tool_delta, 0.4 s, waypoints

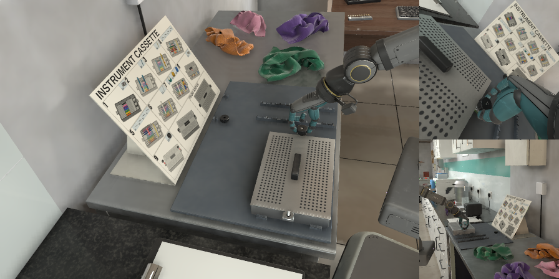R 177 580 658, 0 100 0, -96 0 30, 13, tips 10 20 105, 14 54 105, 6 38 59. Base. Camera 642, -7 67 74, 99 11 0

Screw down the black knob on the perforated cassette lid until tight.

R500500499501499500506t497497500i504504500m500500500 B500500500
